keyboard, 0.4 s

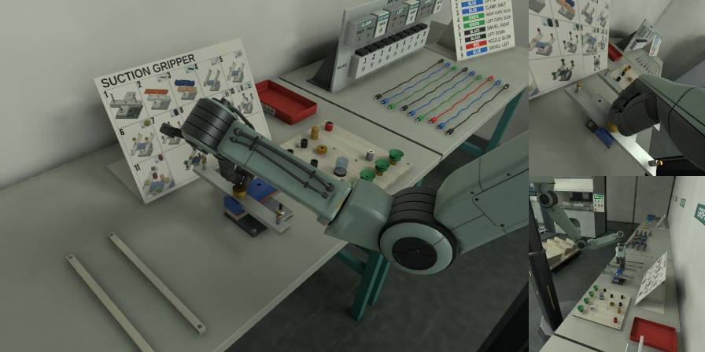R -20 563 682, 0 100 9, 50 -7 86, 0, tips 29 57 141, 29 68 150, 8 65 149, -13 51 67. Base. Camera 669, 4 62 78, 100 -6 0

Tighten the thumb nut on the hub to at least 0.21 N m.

> z41 thumb -4 -38 8 index 3 28 5 middle 1 25 5 ring 0 -1 10
